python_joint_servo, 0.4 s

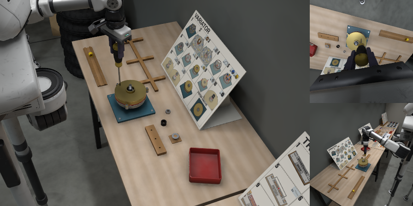R joints -103 106 68 121 65 100 -48, 530 235 1112, 0 0 -100, -43 90 0, 31. Torso joints 668. Base. Camera 248 -831 1982, 26 64 -72, 93 -36 3
arm.servo_j([-1.801, 1.842, 1.184, 2.108, 1.139, 1.747, -0.839])
arm.gripper.move(0.031)
torso.move(0.668)
base.move(0.000, 0.000, 0.000)

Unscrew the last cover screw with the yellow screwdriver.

arm.servo_j([-1.743, 1.831, 1.153, 2.165, 1.113, 1.751, -0.021])
arm.gripper.move(0.000)
